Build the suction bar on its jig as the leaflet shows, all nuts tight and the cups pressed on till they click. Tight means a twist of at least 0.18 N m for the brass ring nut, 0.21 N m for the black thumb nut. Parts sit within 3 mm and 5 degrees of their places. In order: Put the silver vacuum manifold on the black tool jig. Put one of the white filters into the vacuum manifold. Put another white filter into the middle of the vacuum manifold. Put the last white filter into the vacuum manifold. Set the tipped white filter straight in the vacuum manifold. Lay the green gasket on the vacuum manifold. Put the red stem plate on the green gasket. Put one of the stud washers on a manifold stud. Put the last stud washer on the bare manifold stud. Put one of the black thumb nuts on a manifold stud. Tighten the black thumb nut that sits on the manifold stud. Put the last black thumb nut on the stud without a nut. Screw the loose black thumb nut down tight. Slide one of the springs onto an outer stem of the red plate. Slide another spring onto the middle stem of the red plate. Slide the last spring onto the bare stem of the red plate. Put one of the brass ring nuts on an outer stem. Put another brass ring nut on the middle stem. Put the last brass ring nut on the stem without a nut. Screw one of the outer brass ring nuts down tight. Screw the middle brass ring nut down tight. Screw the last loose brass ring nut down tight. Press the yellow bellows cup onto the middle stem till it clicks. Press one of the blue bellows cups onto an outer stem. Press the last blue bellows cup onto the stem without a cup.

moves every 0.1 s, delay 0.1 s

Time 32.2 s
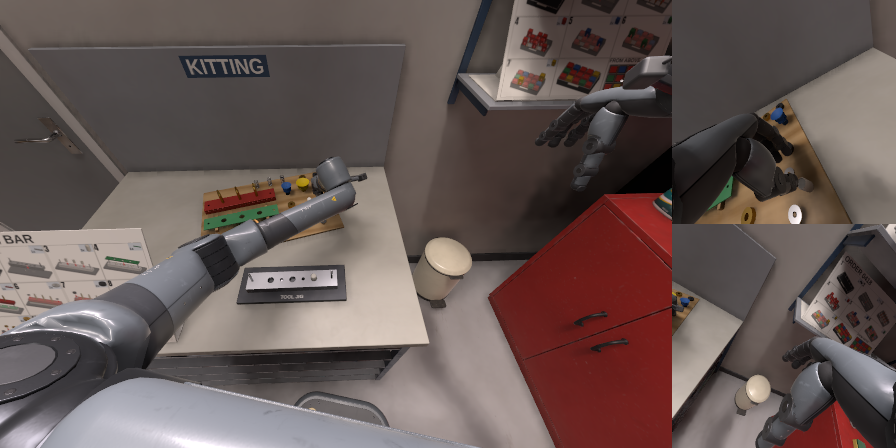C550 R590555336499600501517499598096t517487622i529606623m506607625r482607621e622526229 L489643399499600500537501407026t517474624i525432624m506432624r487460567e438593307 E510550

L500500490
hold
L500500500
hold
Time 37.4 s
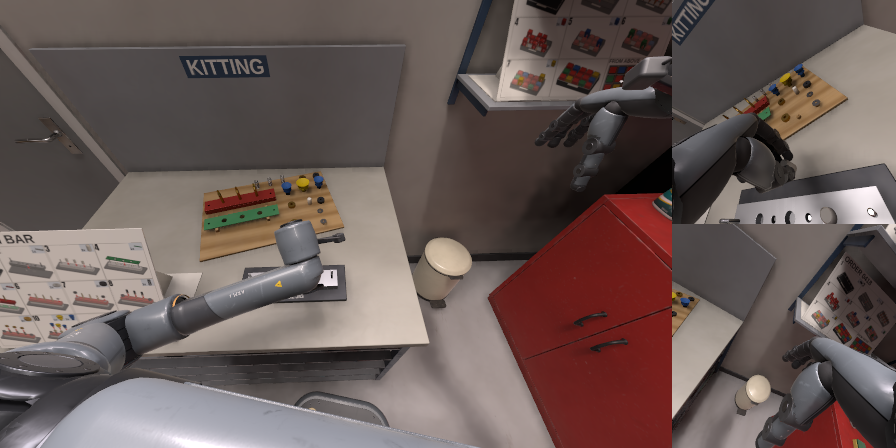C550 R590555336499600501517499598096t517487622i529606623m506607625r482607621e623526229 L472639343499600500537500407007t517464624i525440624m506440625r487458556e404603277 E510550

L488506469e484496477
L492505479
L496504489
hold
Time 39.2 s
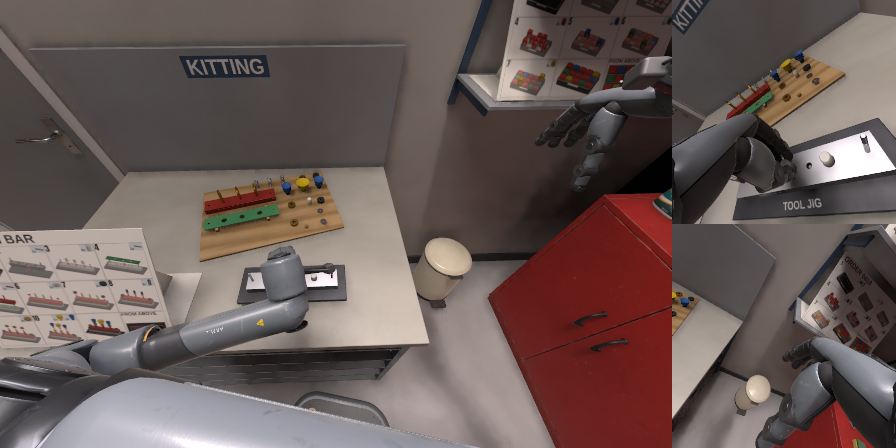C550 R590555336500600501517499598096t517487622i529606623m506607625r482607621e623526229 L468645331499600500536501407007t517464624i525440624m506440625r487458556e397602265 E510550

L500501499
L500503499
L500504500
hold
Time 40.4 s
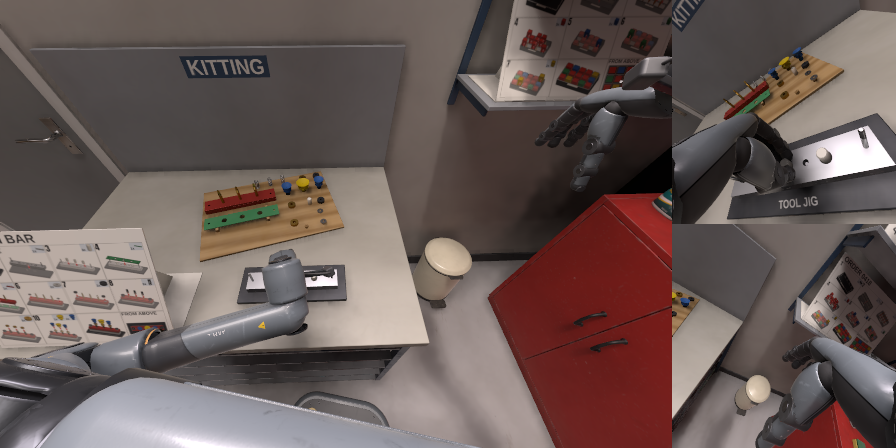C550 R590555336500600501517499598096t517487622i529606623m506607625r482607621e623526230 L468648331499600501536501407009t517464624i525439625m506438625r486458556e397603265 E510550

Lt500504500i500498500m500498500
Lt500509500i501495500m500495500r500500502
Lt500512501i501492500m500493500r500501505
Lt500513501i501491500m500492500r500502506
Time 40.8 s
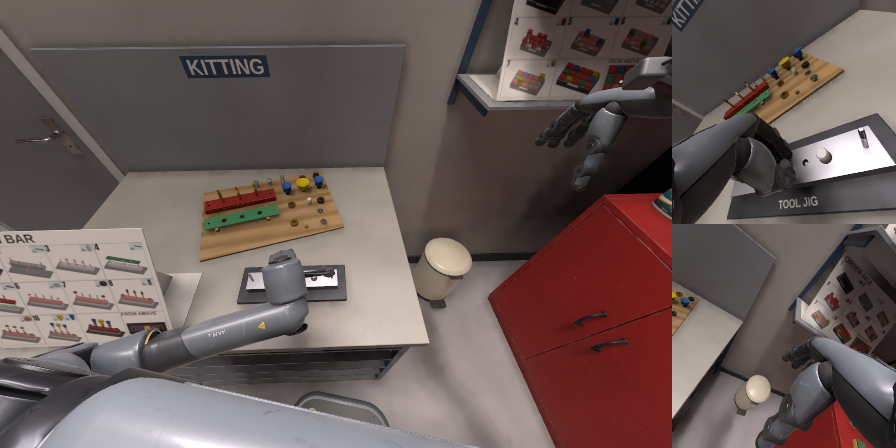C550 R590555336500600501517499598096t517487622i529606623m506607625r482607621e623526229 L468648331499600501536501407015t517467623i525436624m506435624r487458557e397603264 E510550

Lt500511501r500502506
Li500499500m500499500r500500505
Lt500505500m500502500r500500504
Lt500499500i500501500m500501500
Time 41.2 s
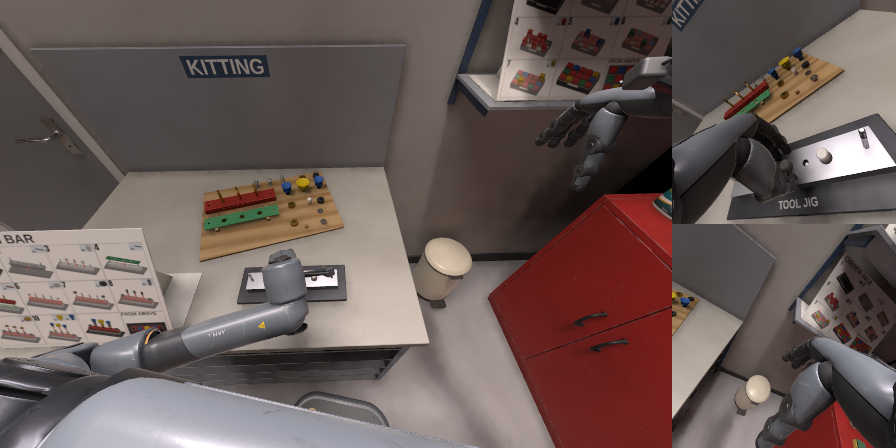C550 R590555336500600501517499598096t517487622i529606623m506607625r482607621e623526229 L468648331500600501536501407028t517474623i526429624m506429624r487460565e397603264 E510550

Lt500493499i500501499m500502499r500499500
Lt500489498i500503499m500503499r500500497
L499501500t501486497i500505499m500505498
L499493501t502480494i499509498m500508497r500500497
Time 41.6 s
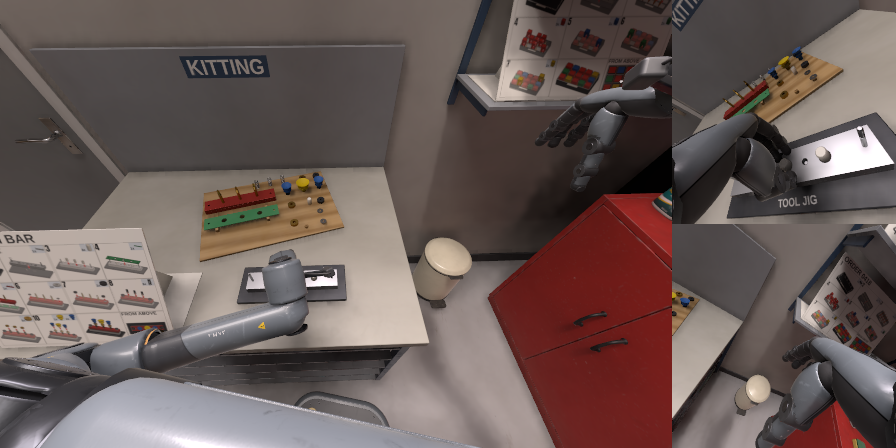C550 R590555336500600501517499598096t517487622i529606623m506607625r482607621e622526230 L468649330499600500536500407020t517468622i526432624m506432624r487460564e397603264 E510550

L499483502t502484494i499509498m500508497r500500497
L500480507t499515503i500497501m500497502r500500504e501498510
L501483513t498520504i500495502m500496503e503498515
L501484526499500500500t498521504i500494502m500495503e507498520
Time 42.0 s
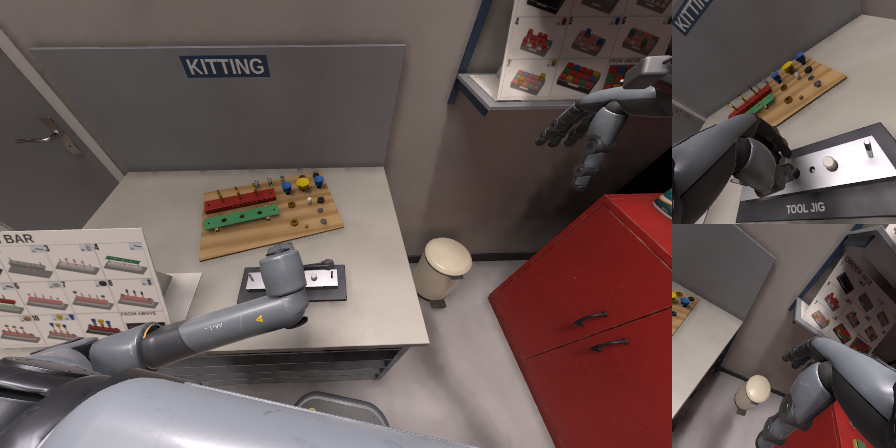C550 R590555336500600501517499598096t517487622i529606623m506607625r482607621e623526230 L468642332499600500536501407014t518465621i525435623m506434623r487460564e397602266 E510550

L501485538t499508502i500498501m500498501e511498524
L502488545t500499500e513497527
L502491549t501495500m500501500e514496528
L501494550m500501500e515495528
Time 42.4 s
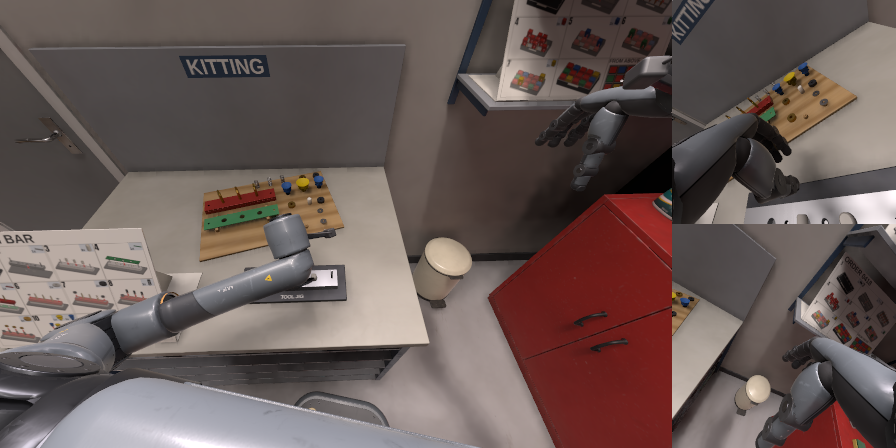C550 R590555336500600501517499598096t517487622i529606623m506607625r482607621e623526229 L468637349499600499536499407029t516477624i525431625m506431625r487460567e401601276 E510550

L501496549e516494527
L501497550e517493527
L502499550e518492527
L502501550e519492526
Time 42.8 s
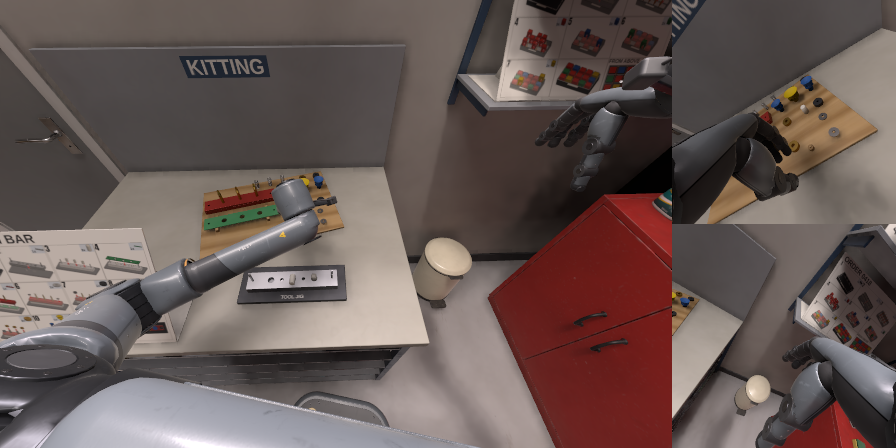C550 R590555336500600501517499598096t517487622i529606623m506607625r482607621e623526229 L469635371499600499537499407026t517474624i525431625m506432625r487460567e408599289 E510550

L501502550e521491525
L501504550e523489524
L501507549e525488523
L501511547e527488522
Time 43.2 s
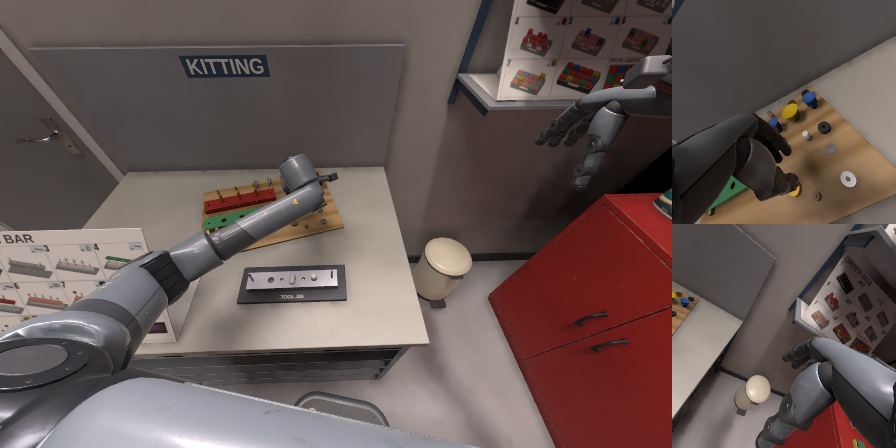C550 R590555336500600501517499598096t517487622i529606623m506607625r482607621e623526229 L469636393499600499537499407026t517474624i525431625m506432625r487460567e418594300 E510550

L501514542
L501515530
L501514518
L500509508
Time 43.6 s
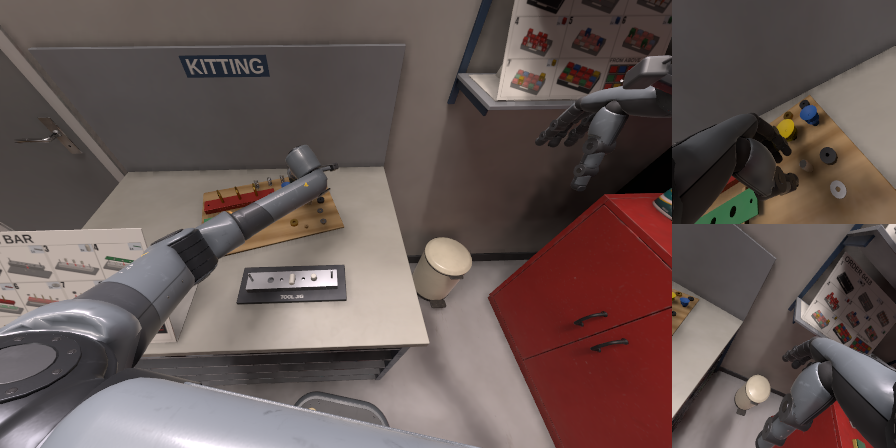C550 R590555336500600501517499598096t517487622i529606623m506607625r482607621e622526229 L470642409499600499537499407026t517474624i525431625m506432625r487460567e431589309 E510550

hold
hold
hold
hold
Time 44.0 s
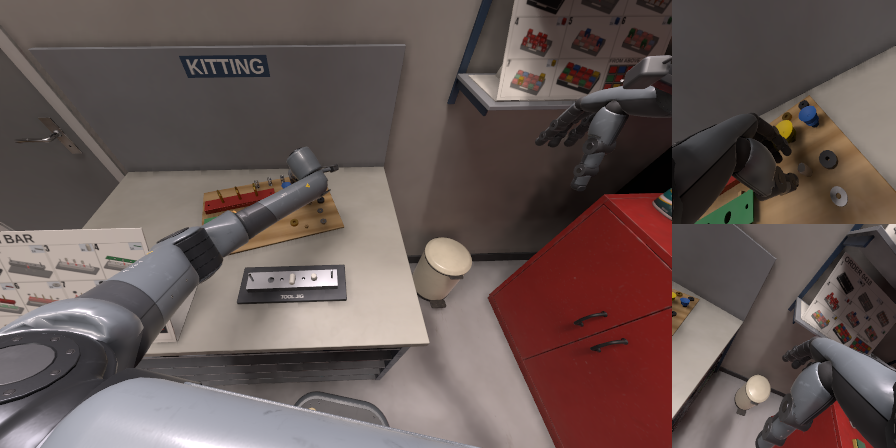C550 R590555336500600501517499598096t517487622i529606623m506607625r482607621e623526229 L470643410499600500537500407026t517474624i525431625m506432625r487460567e432589309 E510550

L495496500
L489491501
L482488501
L478487501
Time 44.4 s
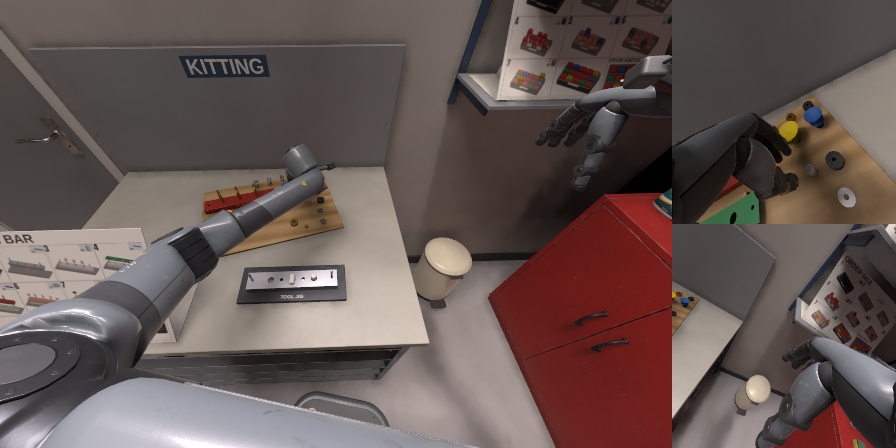C550 R590555336499600501517499598096t517487622i529606623m506607625r482607621e622526229 L466641411499600500537500407026t517474624i525431625m506432625r487460567e430589309 E510550

L479490501
L484494502
L491497501
L498499500
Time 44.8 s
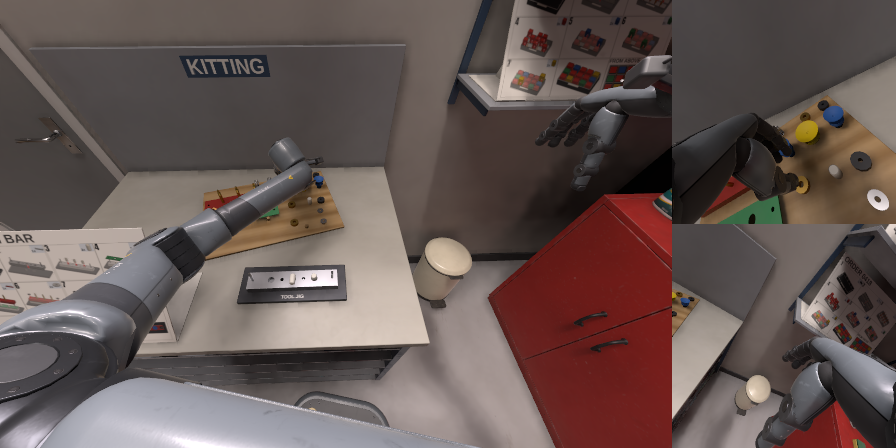C550 R590555336500600501517499598096t517487622i529606623m506607625r482607621e623526229 L459637411499600500537500407026t517474624i525431625m506432625r487460567e425588308 E510550

hold
hold
hold
L506502499
L513504499
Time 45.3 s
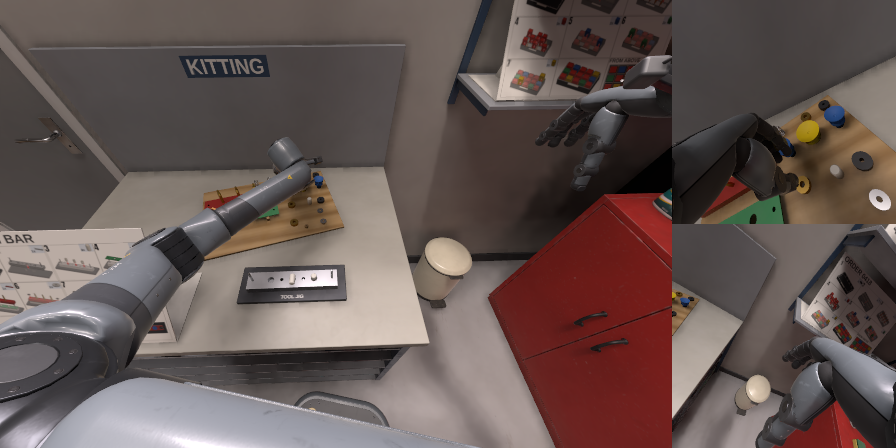C550 R590555336500600501517499598096t517487622i529606623m506607625r482607621e623526229 L458637411499600500537500407026t517474624i525431625m506432625r487460567e424588308 E510550

L520508498
L523511498
L520512498
L513510498
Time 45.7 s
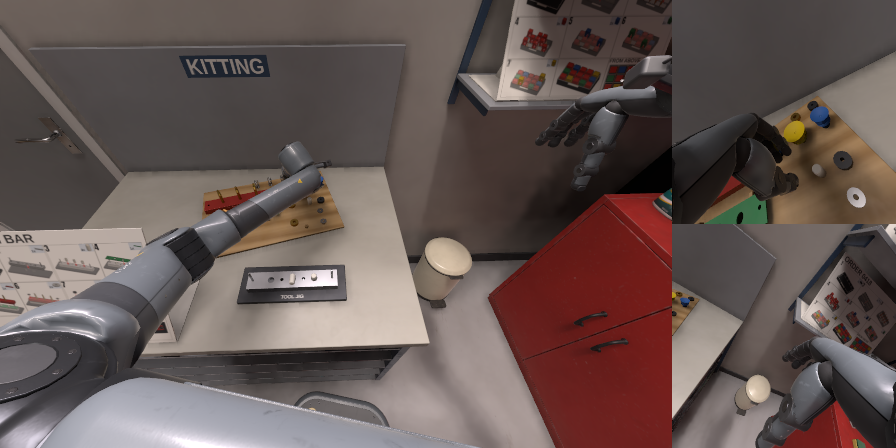C550 R590555336500600501517499598096t517487622i529606623m506607625r482607621e622526229 L467641410499600500536500407026t517474624i525431625m506432625r487460567e431589309 E510550

L507506499
hold
L500500500501500500500
hold
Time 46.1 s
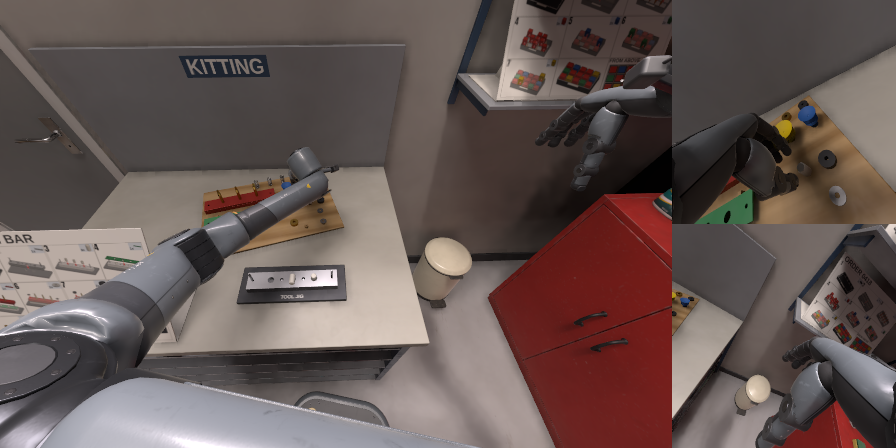C550 R590555336500600501517499598096t517487622i529606623m506607625r482607621e623526229 L470643410499600500537500407026t517474624i525431625m506432625r487460567e432590309 E510550

hold
hold
L506504501
L511508502
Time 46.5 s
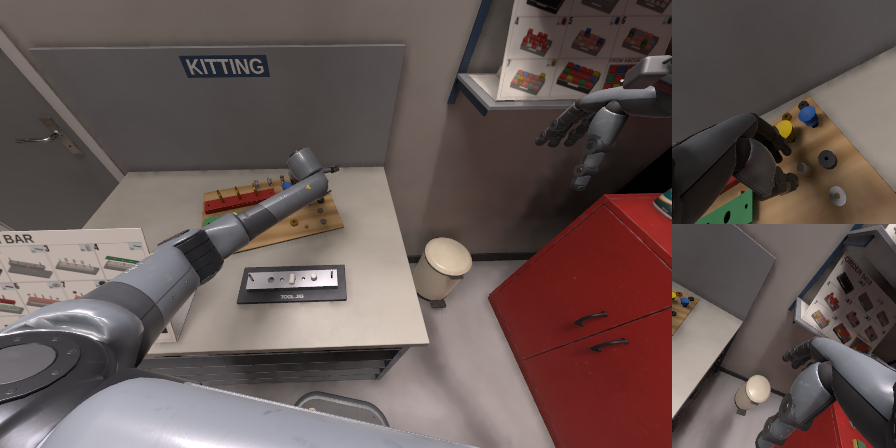C550 R590555336500600501517499598096t517487622i529606623m506607625r482607621e623526229 L470643410499600500537501407026t517474624i525431625m506432625r487460567e432590309 E510550

L509510501
L504512500
L500513500
L499511500
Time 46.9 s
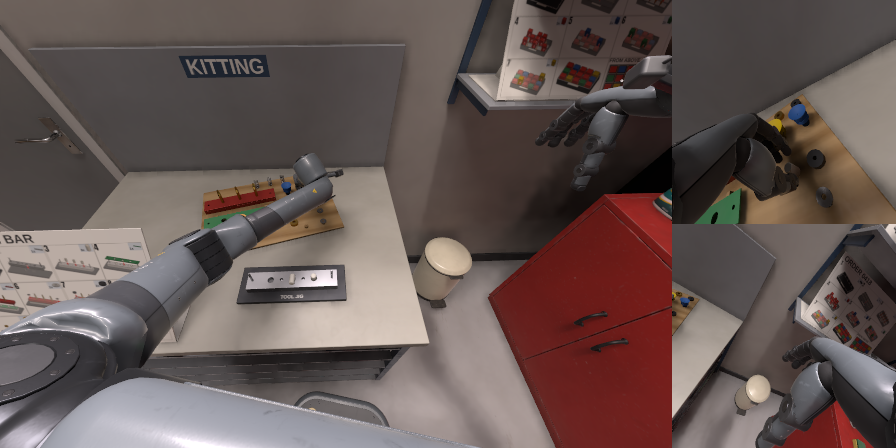C550 R590555336500600501517499598096t517487622i529606623m506607625r482607621e622526229 L473648411499600500537501407026t517474624i525431625m506432625r487460567e436590309 E510550

L499506500e500499501
hold
hold
Lt500497500i500504500m500504500
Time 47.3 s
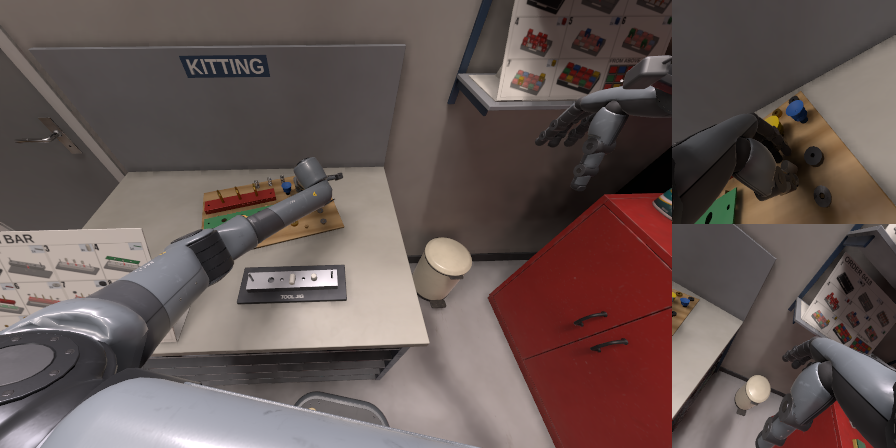C550 R590555336500600501517499598096t517487622i529606623m506607625r482607621e623526229 L473650411499600500537501407026t517474624i525431625m506432625r487460567e437590309 E510550

Lt500495500i499506500m500506500
Lt500494500i499506500m500506500
Lt500494500i499506500m500506500
Lt500495499i499506499m500506499
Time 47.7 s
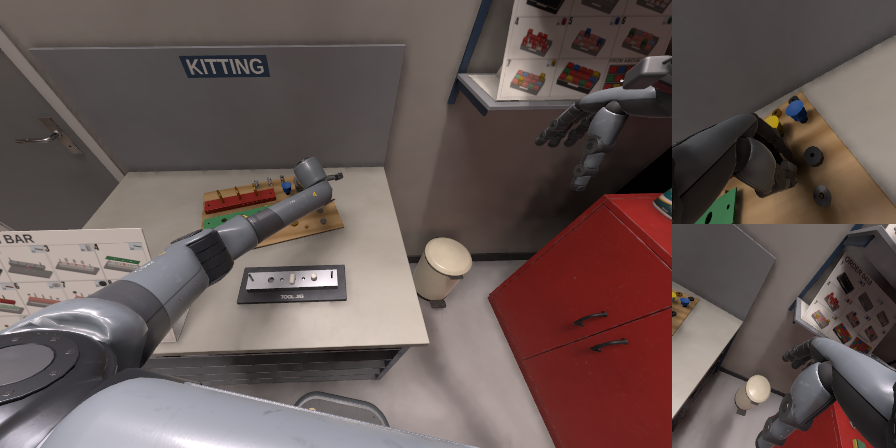C550 R590555336500600501517499598096t517487622i529606623m506607625r482607621e623526229 L473650411499600500537501407015t517469624i525437625m506438625r487460567e437590309 E510550

Lt500495499i499507499m500507499
Lt500499500i499506500m500501500
Lt500496499i500501500m500502499r500500499
Lt501491498i500502499m500503498r500500498
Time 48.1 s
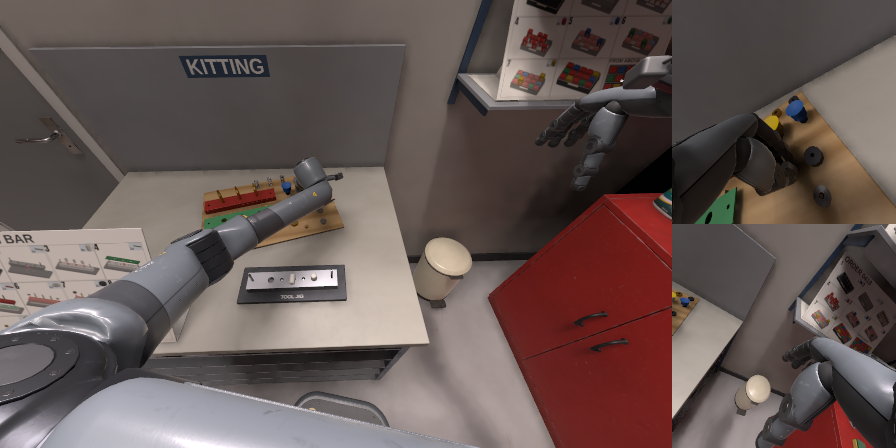C550 R590555336500600501517499598096t517487622i529606623m506607625r482607621e622526229 L473650411499600500537501407009t517468624i524443625m506442625r487460567e437590309 E510550

Lt501489497i500502498m500504498r500500497
Lt501492497r500500497
Lr500500497
Lt500493498r500500497
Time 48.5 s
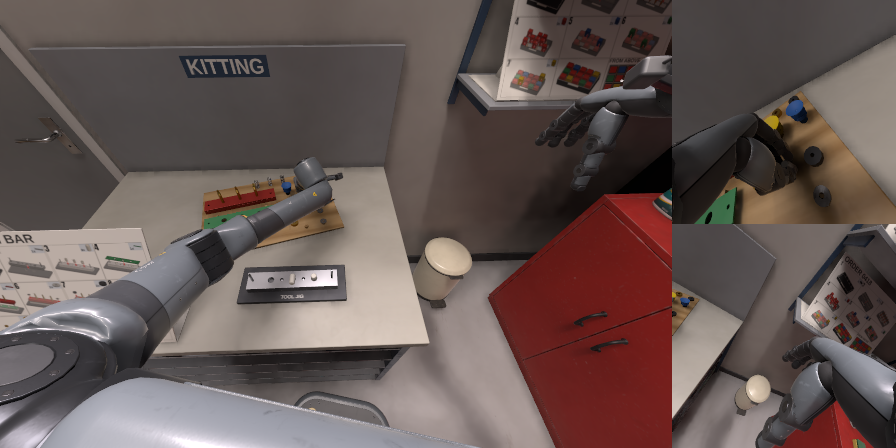C550 R590555336500600501517499598096t517487622i529606623m506607625r482607621e623526229 L473650411499600500537501407008t517466623i525441625m506442625r487460564e437590309 E510550

Lr500500497
Lr500500497
Lt501492498i500504499r500500497
L500496500
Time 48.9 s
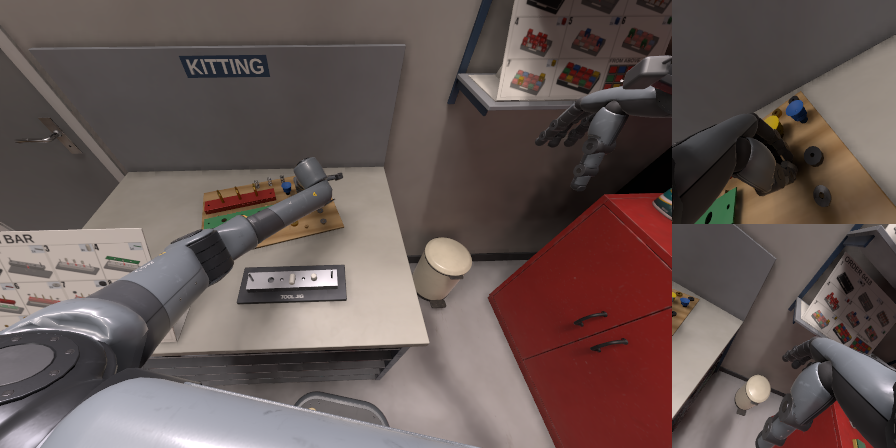C550 R590555336500600501517499598096t517487622i529606623m506607625r482607621e623526229 L473650411499600500537501407008t517466623i525441624m506442625r487460560e437590309 E510550

L500492500r500499498
L500488500m500505498
L500486498t501491498
L497488491r500499499
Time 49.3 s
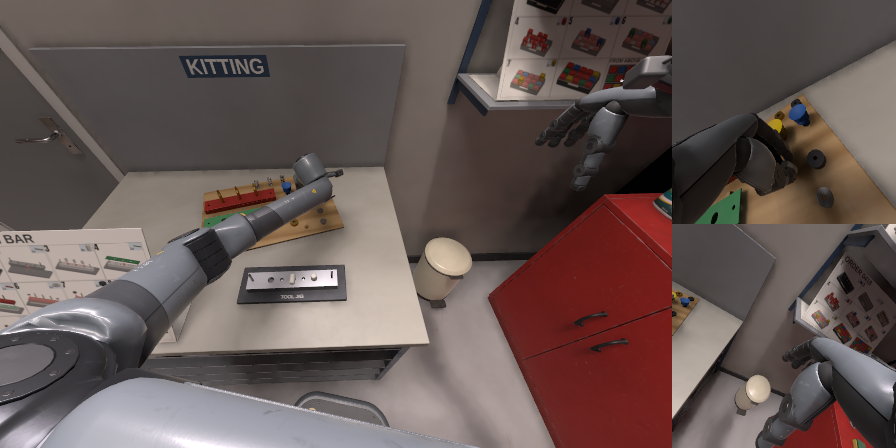C550 R590555336500600501517499598096t517487622i529606623m506607625r482607621e623526229 L473646411499600501537501407008t517466623i525442625m506442625r487459558e436590309 E510550

L495491483t501491497
L492491472i500505498r500499499
L489490462t501490497r500499499e466511480
L488490455500499500500e464510476
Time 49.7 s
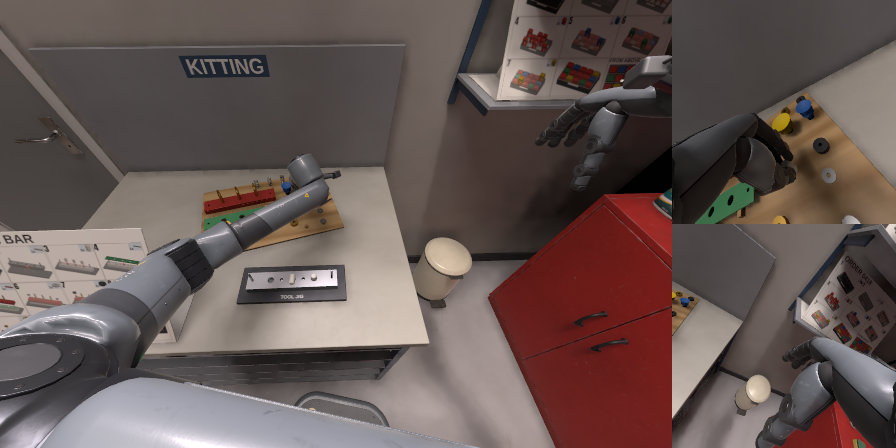C550 R590555336499600501517499598096t517487622i529606623m506607625r482607621e622526229 L470642401499600501537501407007t517466623i525442624m506442625r487458557e427593305 E510550

L488492452499499500500e466509474
L488494451499499500500e469509473
L488496451499498500500e472508471
L487497451e474506470
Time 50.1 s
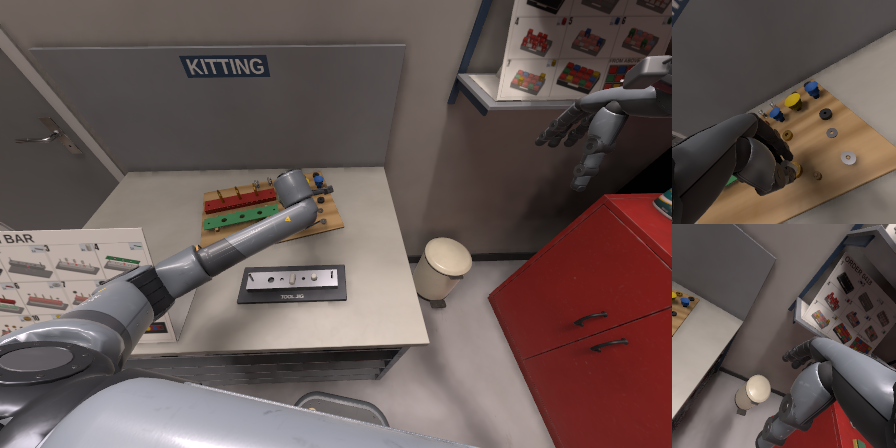C550 R590555336499600501517499598096t517487622i529606623m506607625r482607621e623526229 L466639380499600501538501408007t517466623i525442624m506442625r486457556e412597294 E510550

L487498452499498500500e476504470
L487499451499497500500e478503470
L487500451499497501500e479502469
L487502451499496501500e481500468
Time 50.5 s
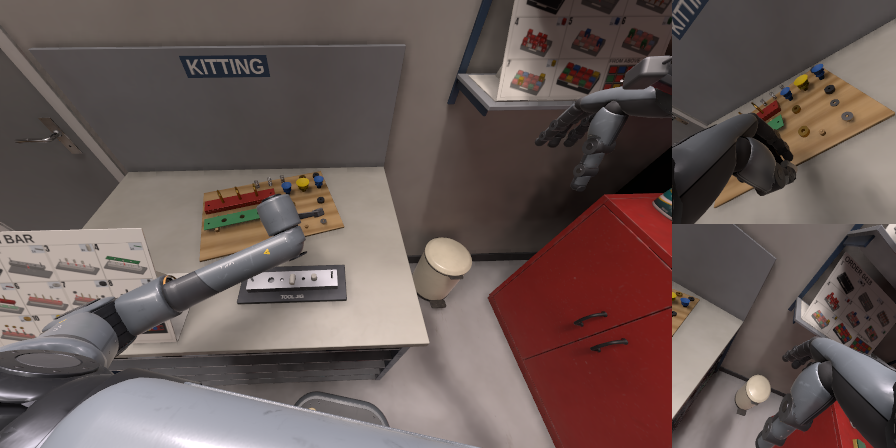C550 R590555336499600501517499598096t517487622i529606623m506607625r482607621e623526229 L460638359500600501541501409007t517466623i525442624m506442625r486457556e401599280 E510550

L488503451499495500500e482499467
L488505453499495500500e484499468
L489506457499494500500e487498470
L491506466499494500500
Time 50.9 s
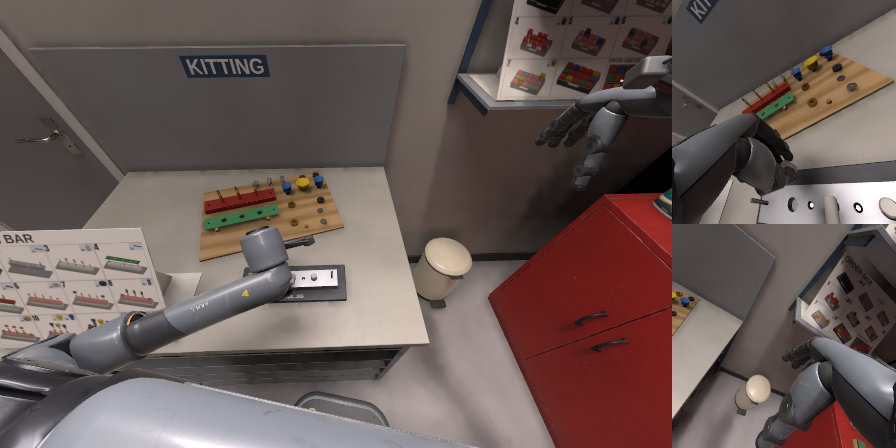C550 R590555336500600501517499598096t517487622i529606623m506607625r482607621e623526229 L455639338499600501547501412007t517466623i525442624m506442625r486457556e393599266 E510550

L494505476499496501500
L497504488499498501500
L500502497500499500500
hold
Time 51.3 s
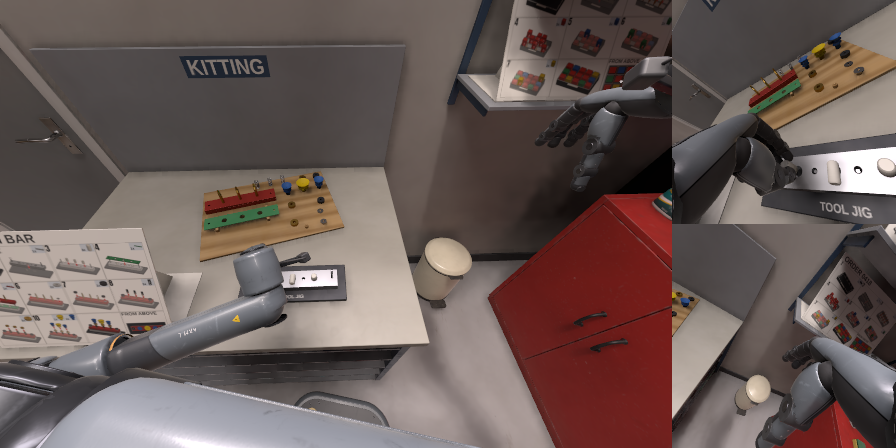C550 R590555336500600501517499598096t517487622i529606623m506607625r482607621e623526230 L453641330499600500552501415007t517466623i525442624m506442625r486457556e390598258 E510550

hold
hold
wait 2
L499504501500500501500
L498509502501500501500
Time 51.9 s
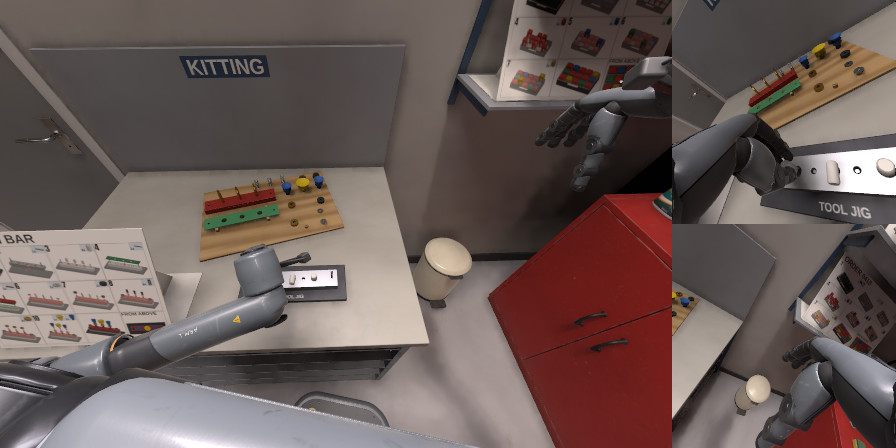C550 R590555336500600501517499598096t517487622i529606623m506607625r482607621e623526229 L453641330499600500552501415007t517466623i525442624m506442625r486457556e391598258 E510550

L499509501
L500506500
L500503500
L500501501
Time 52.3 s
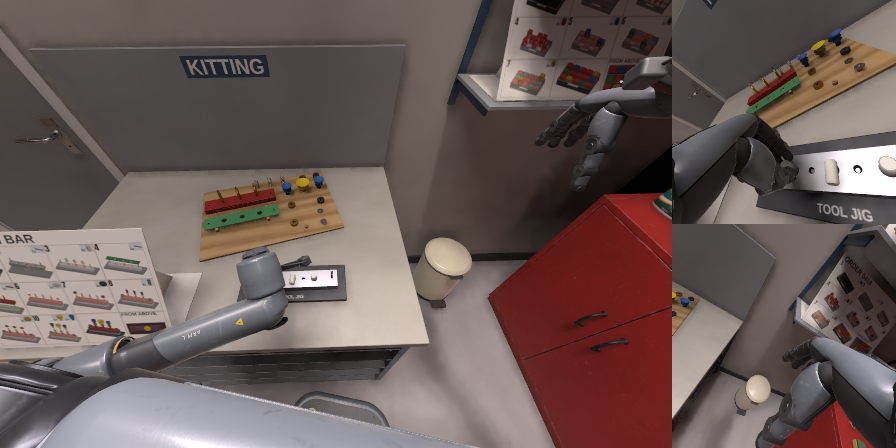C550 R590555336500600501517499598096t517487622i529606623m506607625r482607621e623526229 L453645330498600501552502415007t517466623i525442624m506442625r486457556e391599258 E510550

L499501501
hold
L499500499
L500501499
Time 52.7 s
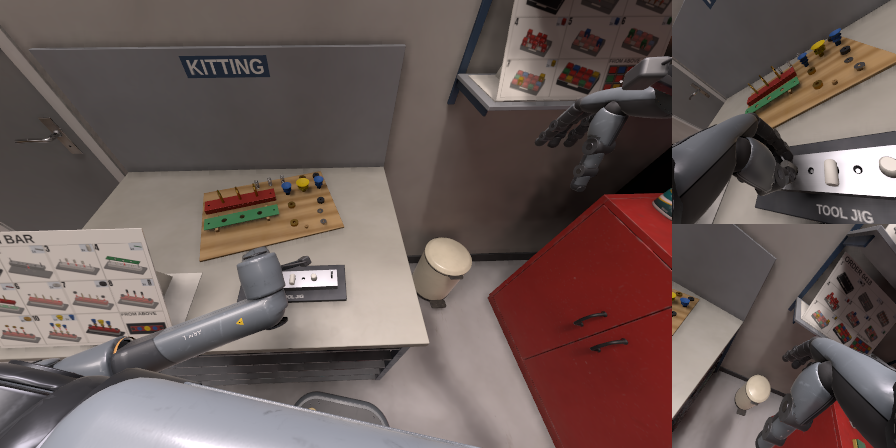C550 R590555336500600501517499598096t517487622i529606623m506607625r482607621e623526229 L452645330498600501552502415007t517466623i525442624m506442625r486457556e391599257 E510550

L500503499
L500503500t500491497m500506497
L500502500
hold
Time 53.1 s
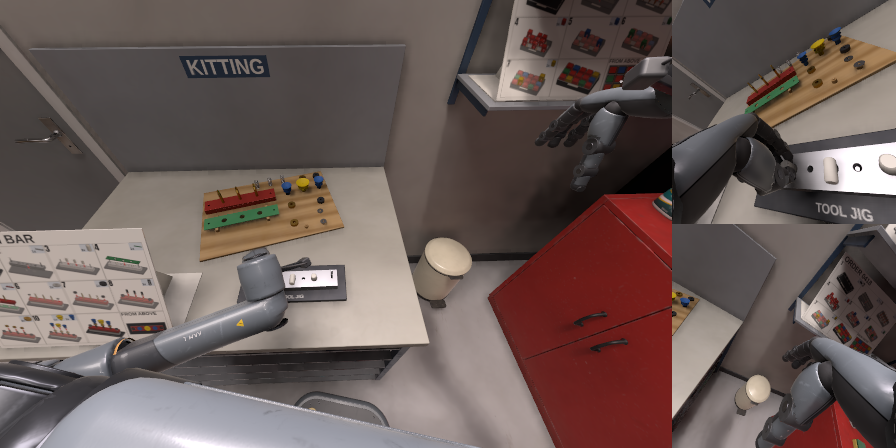C550 R590555336500600501517499598096t517487622i529606623m506607625r482607621e623526229 L452646330498600501552502415007t517466623i525442624m506442625r486457556e391599257 E510550

hold
L500505500
L500509500t500493498i500503499m500504498
L500507500t500498500i500501500m500501500
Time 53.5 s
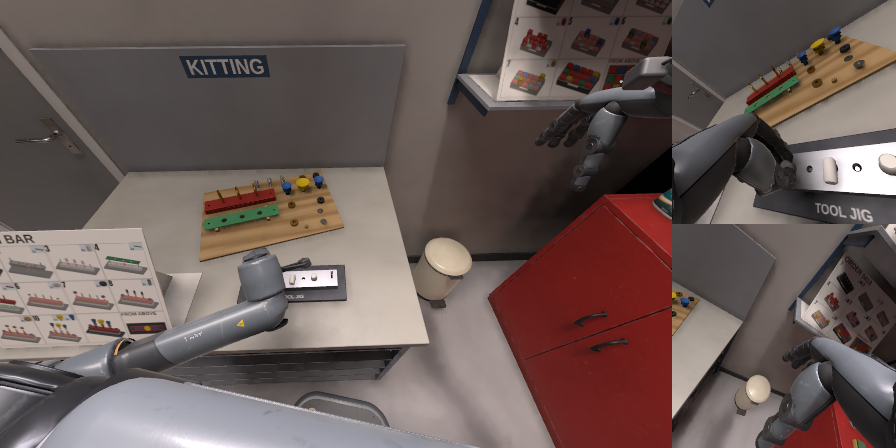C550 R590555336500600501517499598096t517487622i529606623m506607625r482607621e623526229 L452648330498600501552502415007t517466623i525442624m506442625r486457556e391599257 E510550

L500503500t500501500i500499500m500499500
Lt500501500i500499500m500499500
Lt500502500i500498500m500499500
Lt500503500i500498500m500498500
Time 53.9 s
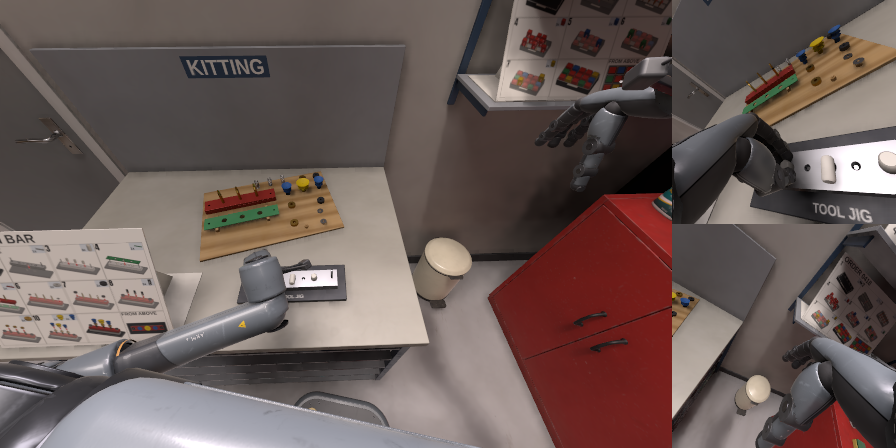C550 R590555336500600501517499598096t517487622i529606623m506607625r482607621e623526230 L452648331498600501552502415010t516466623i525440624m506440625r486457556e391599257 E510550

Lt500507501i501494500m500493500r500501502
Lt501509500m500492499r500501505
Lt501511501i500495500m500492499r500502507
Lt500511501m500497500r500502506
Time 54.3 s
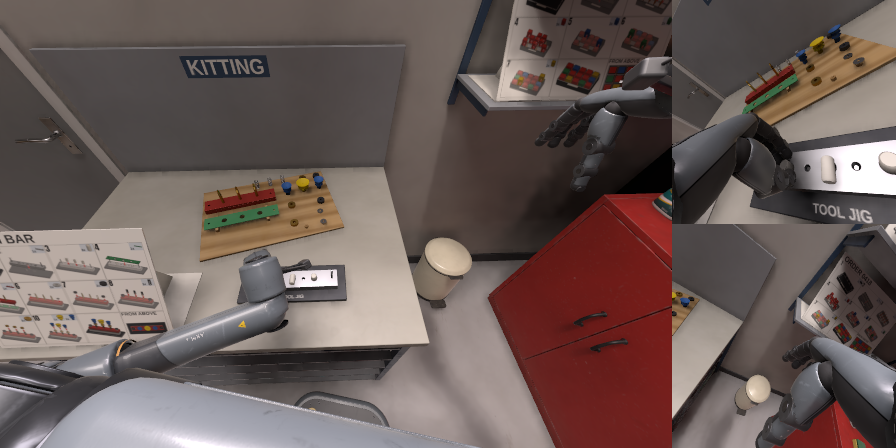C550 R590555336500600501517499598096t517487622i529606623m506607625r482607621e623526229 L452648331498600501552502415017t517468623i525435624m506434625r487458558e391599257 E510550

Lt500509501m500500501r500501505
Lr500500504
Lt500507501m500502500
Lt500503501
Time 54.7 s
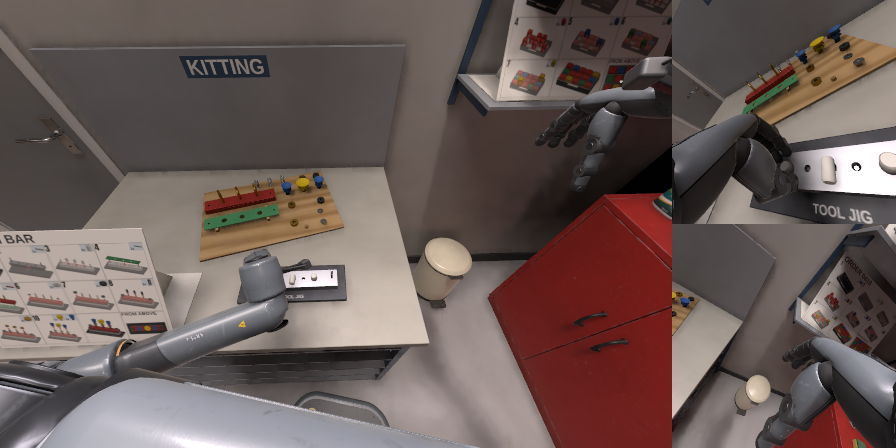C550 R590555336500600501517499598096t517487622i529606623m506607625r482607621e623526229 L452648331498600501552502415026t517475623i525433625m506432625r487460565e391599257 E510550

Lt500499500i500501500m500502499
L500502499t500497500i500502500m500502499r500500499
L500499499t500498500i500500499m500500499
L500496500t499502500i500496500m500496500r500501500
L500495500t499505501i501493501m500493501r500500501
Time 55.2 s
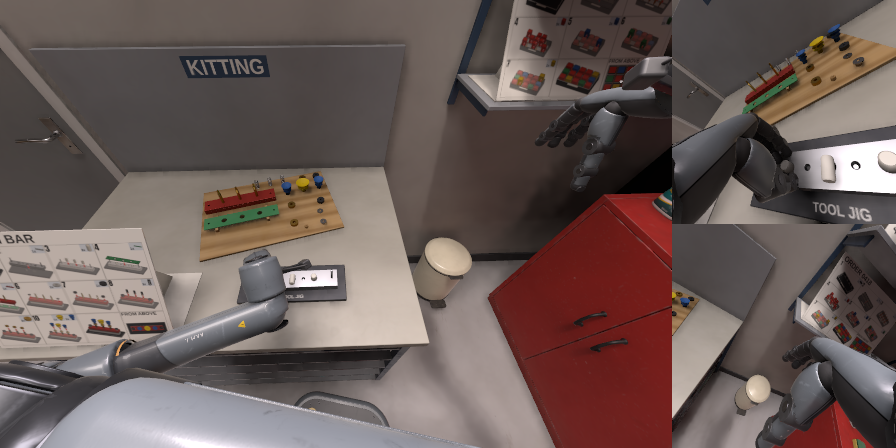C550 R590555336500600501517499598096t517487622i529606623m506607625r482607621e622526229 L452648330498600501552502415023t517474623i525434624m506434624r487460566e391599257 E510550

hold
Li500497500
L500500500
hold
Lt500504500i500495501m500504498
Lt500514501i501484502m500517487
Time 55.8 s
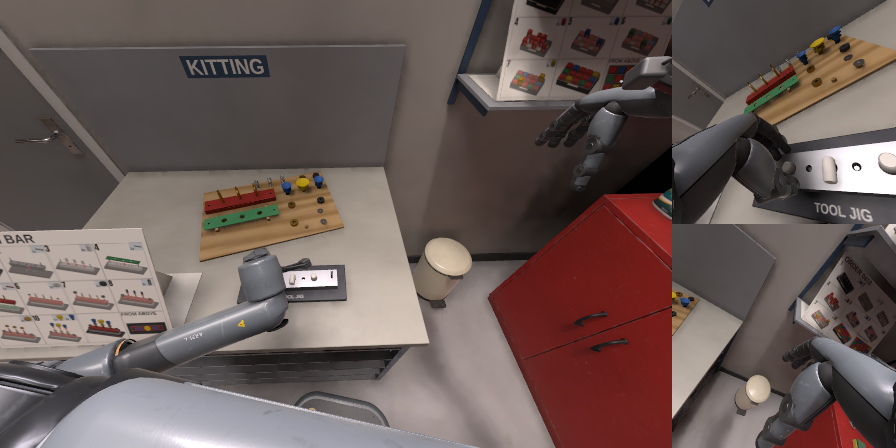C550 R590555336500600501517499598096t517487622i529606623m506607625r482607621e623526229 L452647330498600501552502415035t516479624i526428625m506427625r487460567e391599257 E510550

Lt500525500i502477501m500526470
Lt501529498i503474498m500523461
Lt501521497i502482497m500512468
hold
